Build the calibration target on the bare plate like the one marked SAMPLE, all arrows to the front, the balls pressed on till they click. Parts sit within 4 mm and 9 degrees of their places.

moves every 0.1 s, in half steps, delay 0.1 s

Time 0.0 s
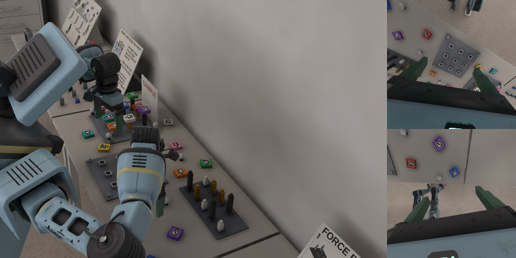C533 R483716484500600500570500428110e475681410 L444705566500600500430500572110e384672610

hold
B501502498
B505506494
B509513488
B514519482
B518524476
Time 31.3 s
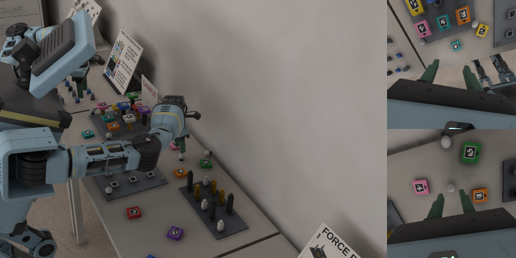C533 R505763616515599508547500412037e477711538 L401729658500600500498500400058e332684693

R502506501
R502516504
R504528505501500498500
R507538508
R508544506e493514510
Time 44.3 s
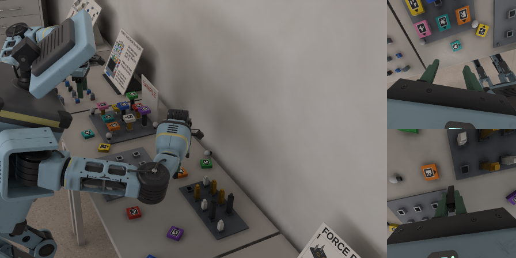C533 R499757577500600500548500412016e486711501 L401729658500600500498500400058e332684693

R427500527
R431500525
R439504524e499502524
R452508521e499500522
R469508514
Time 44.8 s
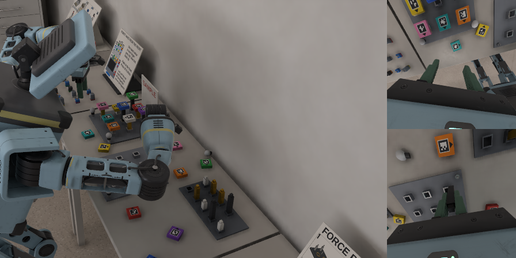C533 R481758584500600500548500412016e485713507 L401729658500600500498500400058e332685693

R481506508
hold
R499502502
hold
hold
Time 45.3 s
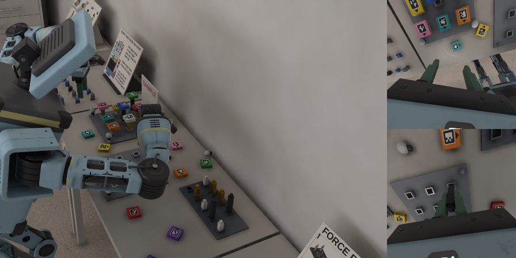C533 R478759586500600500548500412016e485714510 L401729658500600500498500400058e332685693

hold
R501504498
R501508498
R501510498
R500510500
R500510500500502500500
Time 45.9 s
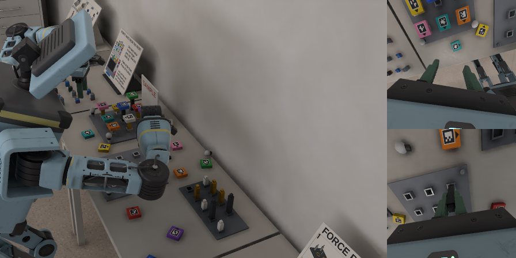C533 R478760585500600500548500412016e485715509 L401729658500600500498500400058e332685693

R500508500
R500508500
R500508500
R500508500
R500508500
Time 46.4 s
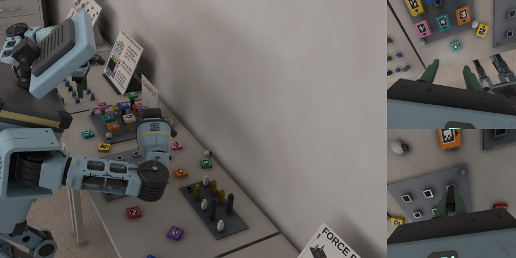C533 R478763585500600500547500412016e484716509 L401729658500600500498500400058e332685693

R500508500
R500508500
R500508500
R500506500
R500504500
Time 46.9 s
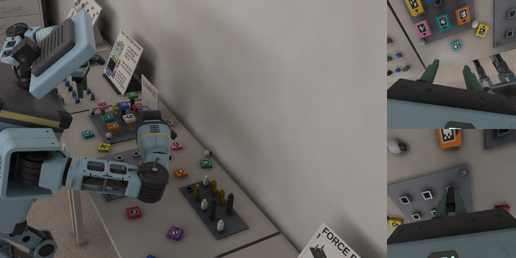C533 R478765585500600500547500412016e484717509 L401729658500600500498500400058e332685693

R500504500
hold
R500504500
hold
R500506500
hold
R500500500
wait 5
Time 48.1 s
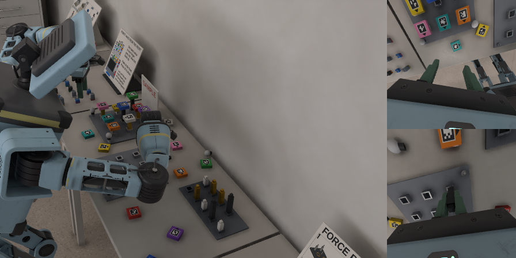C533 R478765585500600500547500412016e484717509 L401729658500600500498500400058e332685693

R500500500500500500519
hold
hold
hold
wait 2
R500494500
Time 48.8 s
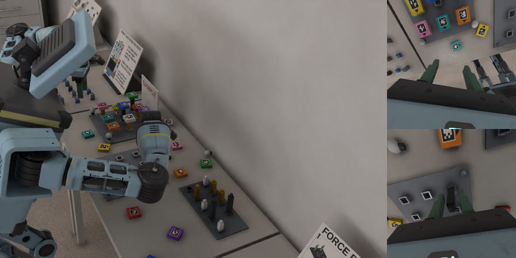C533 R478765585500600500547500412035e484717509 L401729658500600500498500400058e332685693

R500484500
R500470500
R501456498
R504442498
R513434492
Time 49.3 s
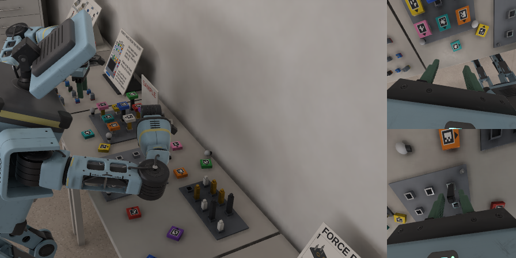C533 R478757585500600500547500412035e485715509 L401729658500600500498500400058e332685693

R535446476
R562466461
R576484452
R578494449e502486454
R580500450
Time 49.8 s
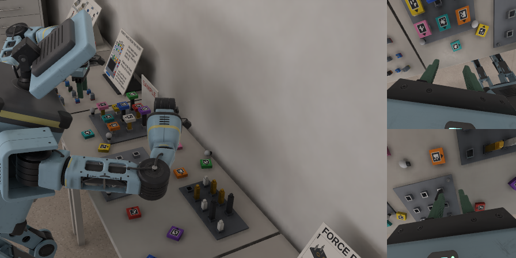C533 R492747576500600500547500412035e486709503 L401729658500600500498500400058e332685693

R580500450
R580502450498498499500
R579502452
R575508454
R567520458
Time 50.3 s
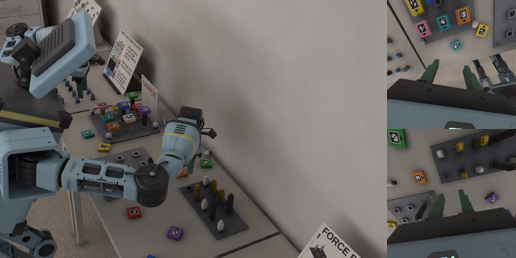C533 R514747563500600500548500412035e486707493 L401729658500600500498500400058e332684693

R543538472
R521552486
R505554494e497516490
R501546498
R500532500
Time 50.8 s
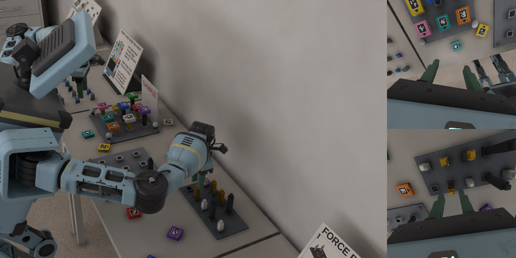C533 R522759557500600499548499412035e485710490 L401729658500600500498500400058e332685693

R500520500
R500510500
hold
hold
hold
R499504502
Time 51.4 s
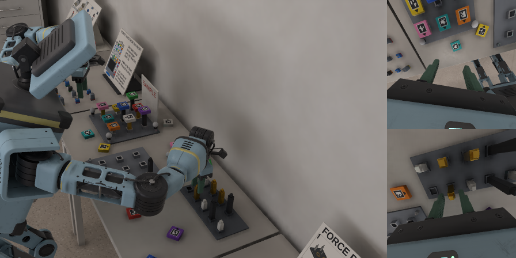C533 R522763557500600499548499412035e485712490 L401729658500600500498500400058e332685693

R497510500
R498518499502502501500
R498522499503502500500
R500518500
R500514500
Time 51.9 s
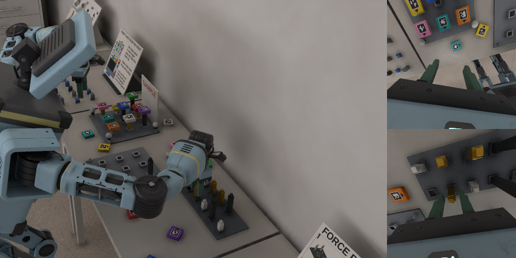C533 R522767557500600501547500412035e484714489 L401729658500600500498500400058e332685693

hold
hold
R502500501500500500494
hold
R500500500500500500494
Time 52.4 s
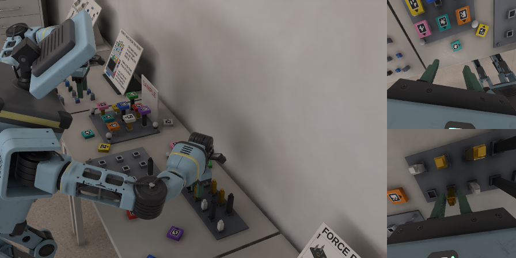C533 R522768557500600501547500412029e484715490 L401729658500600500498500400058e332685693

hold
R500498500500500500494
hold
R500500500500500500494
hold
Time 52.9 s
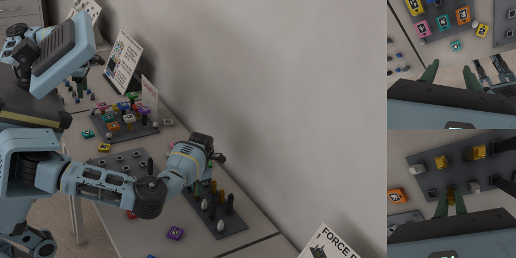C533 R522768557500600501547500412016e484715490 L401729658500600500498500400058e332685693

R500500500500500500494
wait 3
R500494500
R499484502
R496468505
R490460513
R474468531499500502500
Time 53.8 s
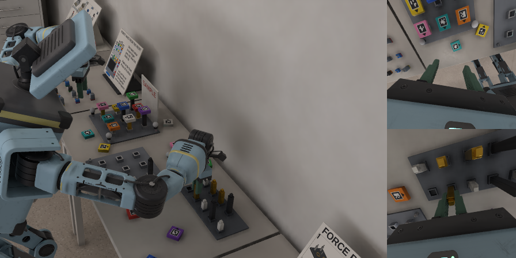C533 R521765558500600500547500412015e485713490 L401729658500600500498500400058e332685693

R459484552
R449494564e503496542
R445498566
R444498568
R444500568
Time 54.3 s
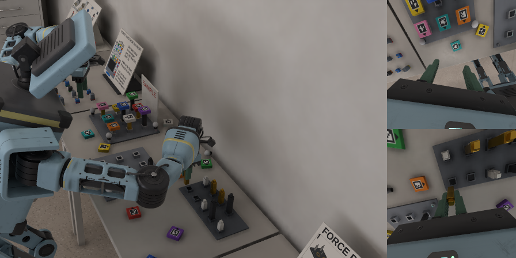C533 R509760573500600500547500412015e485712502 L401729658500600500498500400058e332684693

R444496568
R445496566
R445496566e494496558
R445498566
R443498562
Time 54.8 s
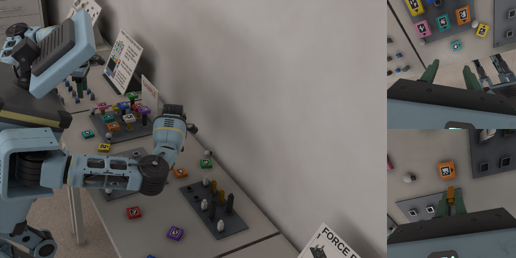C533 R495759590500600500547500412015e484713514 L401729658500600500498500400058e332684693

R439500554
R434504538
R433506522
R441508505
R450508497
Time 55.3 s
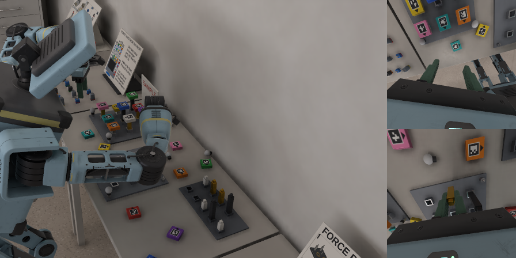C533 R478760602500600500547500412015e481715526 L401729658500600500498500400058e332685693

R465506494e500502497
R478504496
R490502497
hold
hold
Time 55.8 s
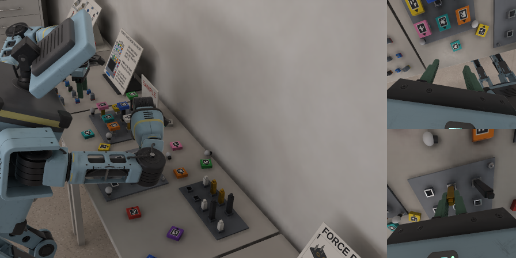C533 R469761601500600500547500412015e481716526 L401729658500600500498500400058e332684693

hold
R501502498
R500506497
R500508497500498500500
R498508499
R498508499
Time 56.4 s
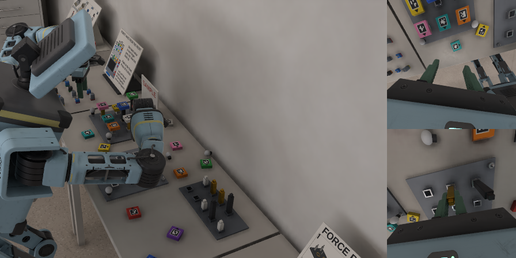C533 R469762601500600500548500412015e481717525 L401729658500600500498500400058e332684693

R498508499
R500506500
R500506500
R500508500
R500510500
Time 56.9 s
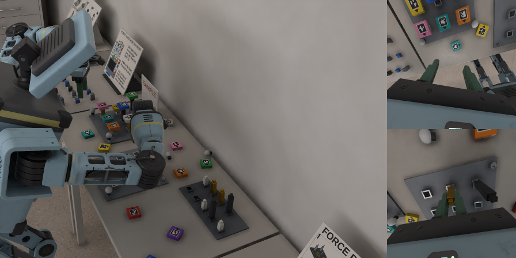C533 R469765601499600500548500412015e480718525 L401729658500600500498500400058e332684693

R500508500
R500508500
R500506500
R500506500
R500504500
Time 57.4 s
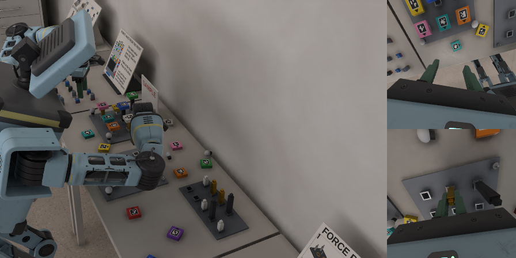C533 R469767601500600500548500412015e480719525 L401729658500600500498500400058e332684693

R500504500
R500504500
hold
R501502498
R501504498
hold
hold
R500500500
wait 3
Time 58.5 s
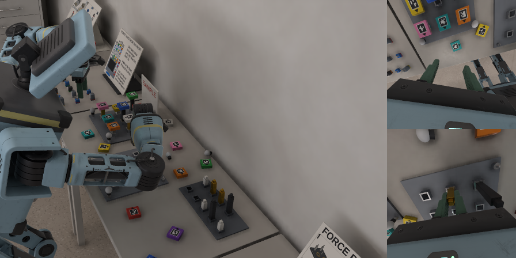C533 R469768601500600500548500412015e480720525 L401729658500600500498500400058e332684693

R500500500500500500519
hold
hold
hold
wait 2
R500494500
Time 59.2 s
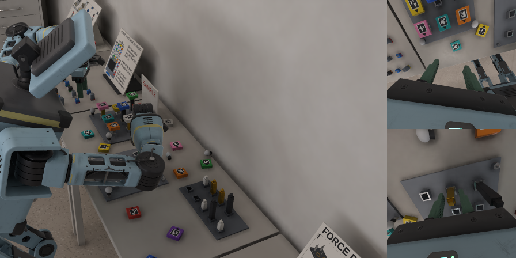C533 R469768601500600500548500412034e480720525 L401729658500600500498500400058e332684693

R500486500
R500468500
R500450500
R504432498
R509426492e511446496
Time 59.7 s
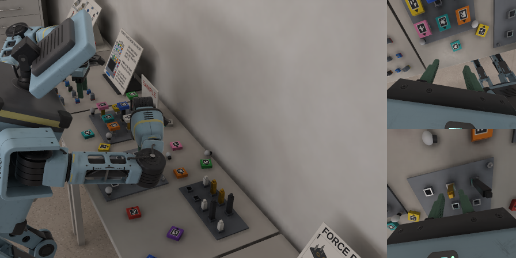C533 R469759601500600500548500412034e481716525 L401729658500600500498500400058e332684693

R531440468e518440466
R555464444e520462440
R569484429
R571494426500500500500
R570498427
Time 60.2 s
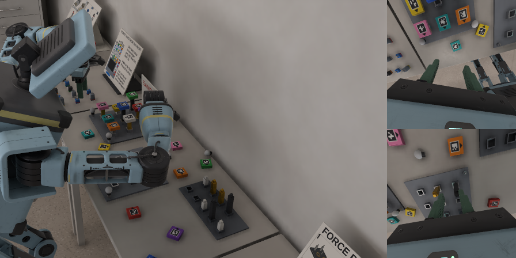C533 R481747588500600500548500412034e485706514 L401729658500600500498500400058e332684693

R570500427
R570500427
R569500429e499492439
R569500429498502499500e496490442
R569498429e495492446
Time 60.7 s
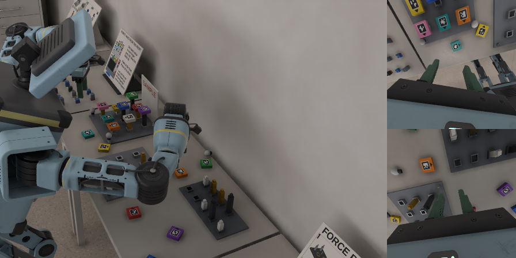C533 R501747568500600500548500412034e486706495 L401729658500600500498500400058e332684693

R569500429e494496451
R571498429e492496457
R571498429e492494461
R570500427e491494466
R570502427e493496470
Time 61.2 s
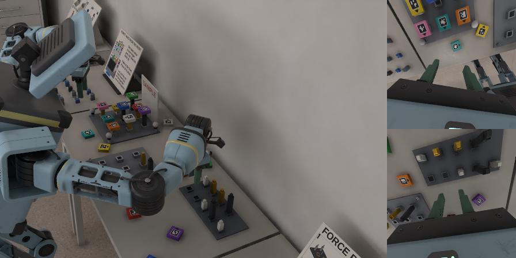C533 R520747548500600500547500412034e484704482 L401729658500600500498500400058e332684693

R569504429e494496475
R555522441
R541538458
R521554478
R508550493
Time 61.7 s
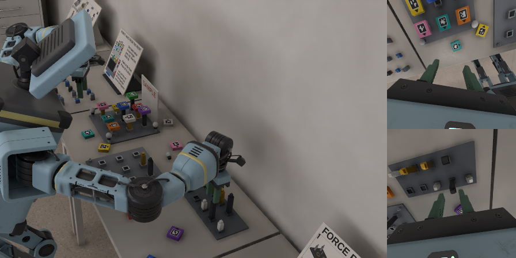C533 R535753533500600500547500412034e483705477 L401729658500600500498500400058e332685693

R500536500
R499522502
R499510502
R500504500
hold
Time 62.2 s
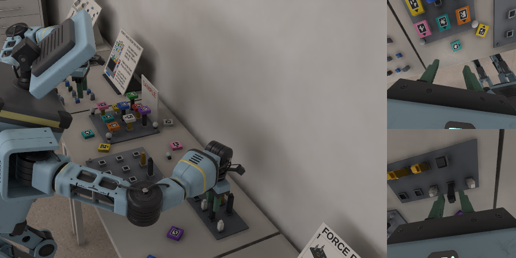C533 R535760532500600500547500412034e482709477 L401729658500600500498500400058e332685693

hold
R502504501
R502512501
R503520502
R503526502
R502524501
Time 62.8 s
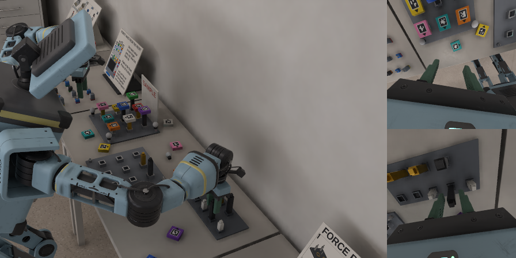C533 R536763533500600500547500412034e482710477 L401729658500600500498500400058e332685693

R501516498
R501506498
hold
R500500500501500498494
hold
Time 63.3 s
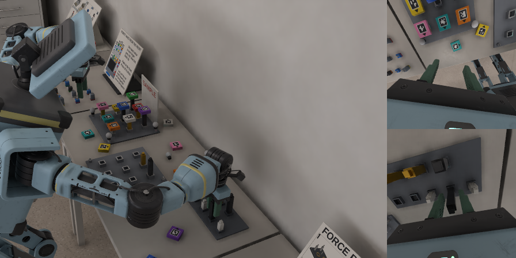C533 R536767533500600500547500412034e482711477 L401729658500600500498500400058e332685693

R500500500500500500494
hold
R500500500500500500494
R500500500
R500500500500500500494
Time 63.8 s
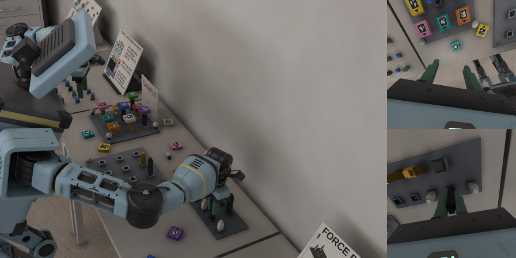C533 R536767533501600500547500412017e482711477 L401729658500600500498500400058e332685693

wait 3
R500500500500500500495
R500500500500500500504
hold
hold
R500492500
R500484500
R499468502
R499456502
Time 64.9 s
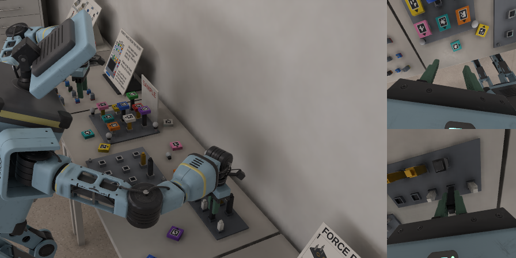C533 R536765533501600500547500412015e482711477 L401729658500600500498500400058e332685693

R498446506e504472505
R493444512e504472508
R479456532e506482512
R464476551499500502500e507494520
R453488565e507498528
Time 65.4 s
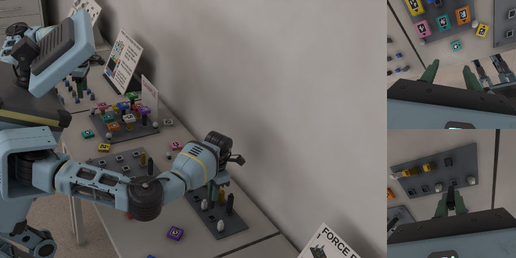C533 R534752536501600500547500412016e483705478 L401729658500600500498500400058e332684693

R451496571
R451504571
R451504571
R450502573502500501500
R449502572
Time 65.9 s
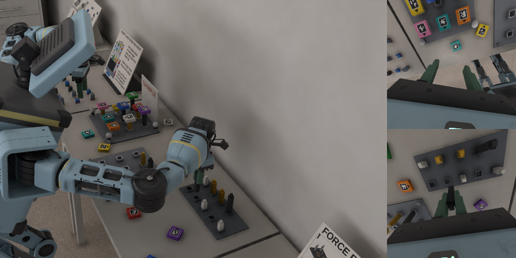C533 R521751555500600499547499412015e485706488 L401729658500600500498500400058e332684693

R450504570e505500546
R451504568
R451504568
R450504570
R450504570
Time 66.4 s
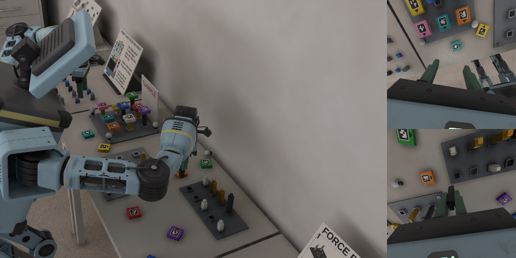C533 R507752575500600500547500412015e486707501 L401729658500600500498500400058e332684693

R451502571
R450502570e493498562
R450504570e490496563
R450502570e486498565
R450502570e482500567
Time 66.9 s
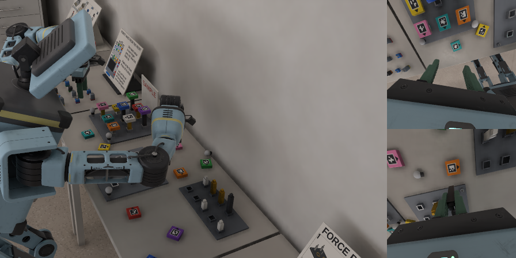C533 R493753594500600500547500412015e484708518 L401729658500600500498500400058e332684693

R451504571e478500566
R450506570e475500566
R446506565
R442508554
R440512537
